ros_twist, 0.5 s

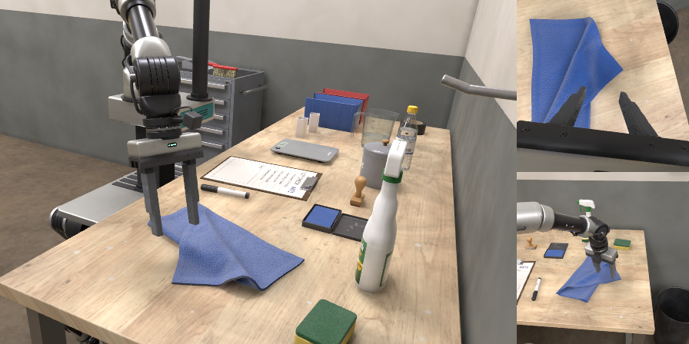R 541 470 79, 10 22 -97, 90 -43 0, 68. Camera 1121 859 463, -87 -34 -36, -40 92 8

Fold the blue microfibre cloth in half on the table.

twist: {linear: {x: 0.105, y: 0.034, z: -0.008}, angular: {x: 0.12, y: -0.05, z: -0.05}}
gripper: {position: 0.071}
